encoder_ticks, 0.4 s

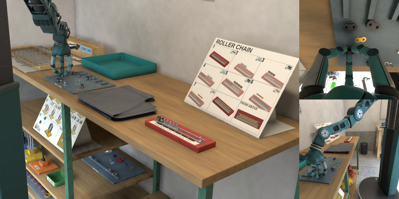R joints -30 47 30 10 -38 165, 588 304 28, 0 0 -100, -78 -63 0, 15, tips 0 -15 152, 14 8 152, -14 8 153. Torso joints 762. Base. Camera -835 -966 551, 83 45 -33, 49 -87 3
1711,2587,2388,2163,1614,3924,15,0,-15,152,14,8,152,-14,8,153,762,0,0,2048

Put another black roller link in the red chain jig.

1718,2525,2585,2147,1480,3945,0,0,-14,151,12,7,151,-9,5,151,762,0,0,2048
